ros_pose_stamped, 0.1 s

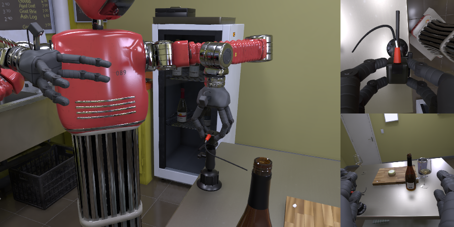R 464 -94 383, 63 75 -22, 75 -66 -11, 126, tips 18 -74 147, 18 74 147, -18 74 147, -18 -74 147. L 373 271 177, 0 0 -100, -79 -61 0, 29, tips 18 22 145, 18 -23 145, -18 -22 145, -18 23 145. Camera 1078 -145 505, -88 35 -31, 37 93 1
right_pose: {position: {x: 0.4644, y: -0.0936, z: 0.3833}, orientation: {x: -0.725, y: -0.290, z: -0.551, w: 0.296}}
right_gripper: {position: 0.1261}
right_thumb: {thumb_x: 0.0184, thumb_y: -0.0738, thumb_z: 0.1467}
right_index: {index_x: 0.0184, index_y: 0.0736, index_z: 0.1467}
right_middle: {middle_x: -0.0184, middle_y: 0.0736, middle_z: 0.1467}
right_ring: {ring_x: -0.0184, ring_y: -0.0736, ring_z: 0.1467}
left_pose: {position: {x: 0.3729, y: 0.2706, z: 0.1766}, orientation: {x: -0.896, y: 0.443, z: -0.002, w: 0.000}}
left_gripper: {position: 0.0290}
left_thumb: {thumb_x: 0.0180, thumb_y: 0.0221, thumb_z: 0.1451}
left_index: {index_x: 0.0184, index_y: -0.0229, index_z: 0.1452}
left_middle: {middle_x: -0.0184, middle_y: -0.0223, middle_z: 0.1450}
left_ring: {ring_x: -0.0184, ring_y: 0.0227, ring_z: 0.1451}

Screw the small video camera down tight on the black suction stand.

right_pose: {position: {x: 0.4649, y: -0.0933, z: 0.3830}, orientation: {x: -0.725, y: -0.290, z: -0.551, w: 0.296}}
left_pose: {position: {x: 0.3735, y: 0.2705, z: 0.1729}, orientation: {x: -0.774, y: 0.633, z: -0.002, w: 0.000}}
left_gripper: {position: 0.0142}
left_thumb: {thumb_x: 0.0190, thumb_y: -0.0089, thumb_z: 0.1301}
left_index: {index_x: 0.0184, index_y: 0.0211, index_z: 0.1202}
left_middle: {middle_x: -0.0184, middle_y: 0.0207, middle_z: 0.1200}
left_ring: {ring_x: -0.0184, ring_y: -0.0203, ring_z: 0.1201}
